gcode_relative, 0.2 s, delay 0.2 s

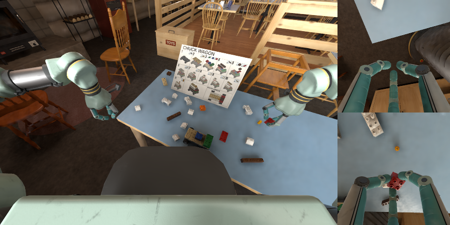R 412 -499 830, 1 1 -100, -84 -54 -1, 25, tips 0 -16 143, 20 8 145, -22 10 146. L 420 278 862, 0 0 -100, -23 -97 0, 16, tips 0 16 146, 14 -8 146, -13 -8 147. Base. Head 0 52. Camera 99 -1 1288, 62 0 -79, 0 -100 0

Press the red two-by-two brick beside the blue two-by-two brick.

T1 G91 G1 X14.2 Y11.9 Z-0.4 A0.0 B0.1 C1.8 S10.2
T2 G91 G1 X0.0 Y0.3 Z-0.1 A0.0 B0.0 C0.0 S15.9
M100 (base) 1.8 3.2 -1.9
